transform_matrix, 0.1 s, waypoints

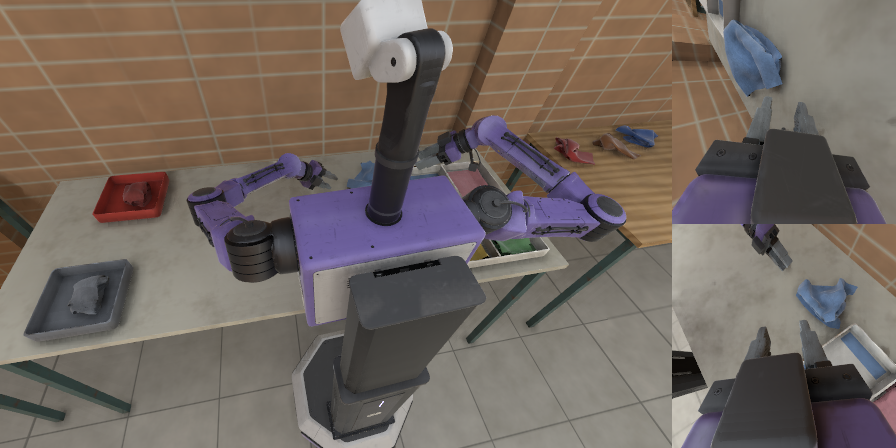R 411 -285 1049, 37 65 -67, 87 -49 0, 44. L 580 -27 856, 18 -76 -62, -15 60 -78, 34. Base. Camera -306 190 1667, 63 -17 -76, -23 -97 3
right matrix: 0.328 0.870 0.368 0.411 0.583 -0.493 0.646 -0.285 0.744 0.003 -0.669 1.049; gripper: 0.044
left matrix: -0.972 -0.151 0.181 0.580 -0.235 0.604 -0.762 -0.027 0.006 -0.783 -0.622 0.856; gripper: 0.034
base: 0.000 0.000 0.000

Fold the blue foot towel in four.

right matrix: 0.336 0.867 0.369 0.411 0.582 -0.499 0.642 -0.286 0.741 -0.001 -0.672 1.048; gripper: 0.045
left matrix: -0.941 -0.255 0.222 0.583 -0.337 0.665 -0.667 -0.043 0.022 -0.702 -0.712 0.858; gripper: 0.039
base: 0.001 0.000 0.000
